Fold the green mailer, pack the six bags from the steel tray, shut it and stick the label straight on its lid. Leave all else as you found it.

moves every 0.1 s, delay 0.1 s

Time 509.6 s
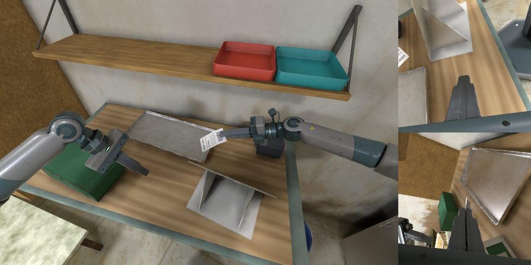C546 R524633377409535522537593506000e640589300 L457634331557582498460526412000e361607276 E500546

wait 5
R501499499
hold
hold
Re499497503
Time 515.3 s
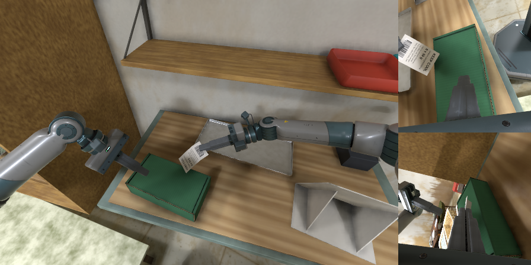C546 R502635357407533488531594516000e628579316 L457634331557582498460526412000e361607276 E500546

R464502468499481501500e462504525
R466503470499480501500
R470502476500480501500
R474503481499480501500
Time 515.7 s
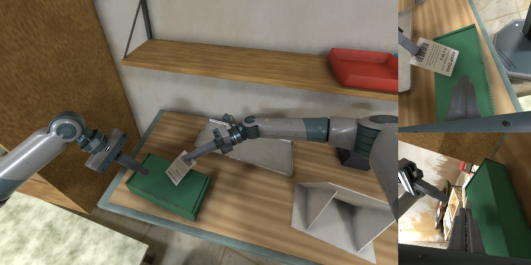C546 R488636346412532465525594522000e613580326 L457634331557582498460526412000e361607276 E500546

R479503487499480501500
R482504492499480501500
R485504496499480501500
R487504498500480501500
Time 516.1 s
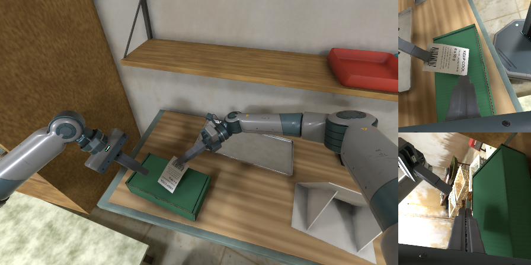C546 R482637343421530447519595526000e601582331 L457634331557582498460526412000e361607276 E500546

R490504498500483500500
R493503498500486500500
hold
R499500498
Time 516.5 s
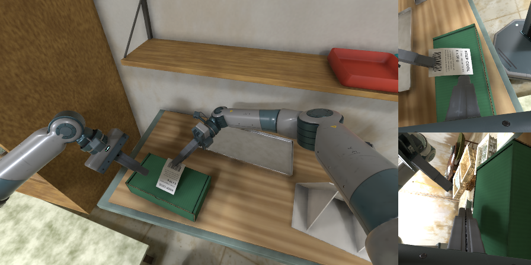C546 R479639343433530432513595528000e582585335 L457634331558582498460526412000e361607276 E500546

hold
hold
hold
hold
hold
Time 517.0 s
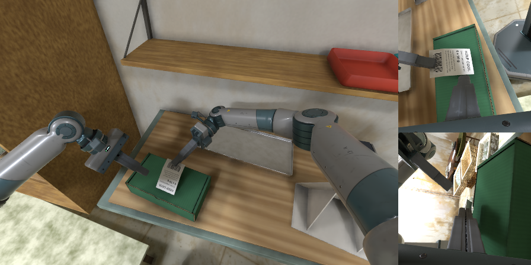C546 R479639343433530432513595529000e582585335 L457634331558582498460526412000e361607276 E500546

hold
R502499499
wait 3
R502502497
R502505497501501500500
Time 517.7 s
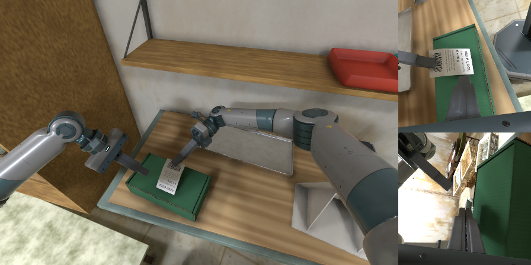C546 R479639343433530432513595529000e582585335 L457634331558582498460526412000e361607276 E500546

R501508496 L504501497498500501500
R501508497502500500500 L507504496496500502500
R501508498502500499500 L511507494492500504500
R502508500502500499500 L513509493490500505500
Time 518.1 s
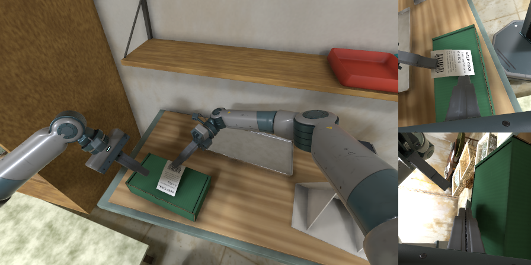C546 R479641342433531433513594530000e582586335 L458635330557582496460523411000e363608278 E500546

R502509502 L515510492488500506500
R503509503 L516511492489500505500
R503510503501500500500 L516511492490499505500
R504510503 L516511493492499504500
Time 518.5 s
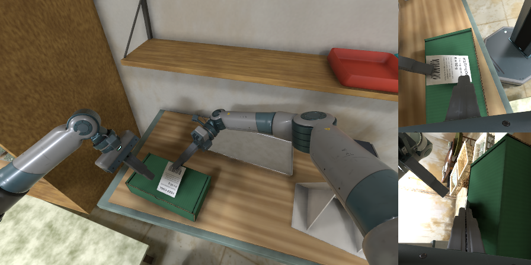C546 R479644343433532433514594531000e581587335 L462638328552584486459510409000e368610284 E500546

R503511503 L516511493494500503500
R503511503 L517511495496500502500
R502510502 L517511496
R502509501 L518511497
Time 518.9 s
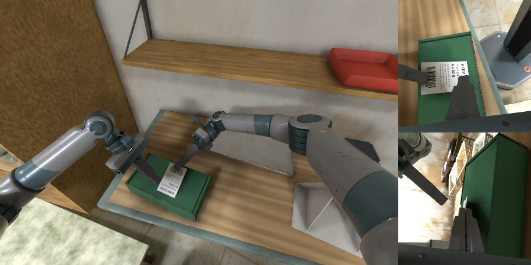C546 R480649344433533433514594532000e579590334 L468642326549585479460501409000e374613289 E500546

R501507500 L517511498
R501505499 L516511498
L513509499
L510507499
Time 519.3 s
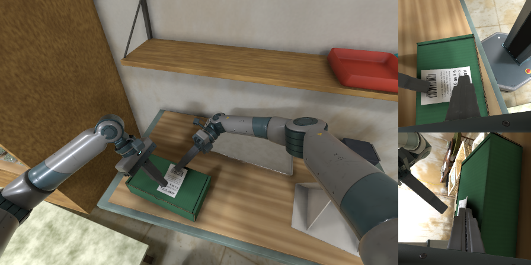C546 R480651345433533433514594531000e578591333 L473646326549585479460500409000e378616290 E500546

hold
hold
hold
hold
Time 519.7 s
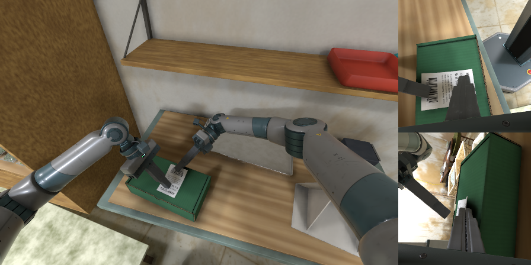C546 R480651345433533433514594532000e578591333 L475648326549585479460501408000e379617290 E500546

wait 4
L502503498
L502508498
L502512498
L501512498
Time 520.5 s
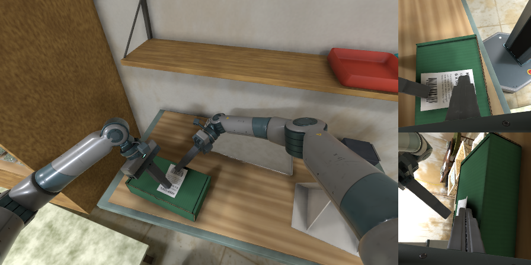C546 R480651345433533433514594532000e578591333 L475649326549585479460501408000e379618289 E500546

L501511498
L501509499
L502506499
L502504499
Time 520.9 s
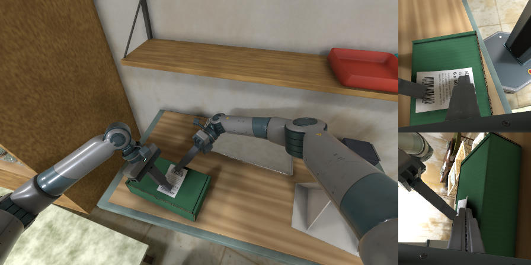C546 R480651345433533433514594532000e578591333 L475653326549585479460501409000e379619288 E500546

hold
hold
hold
hold
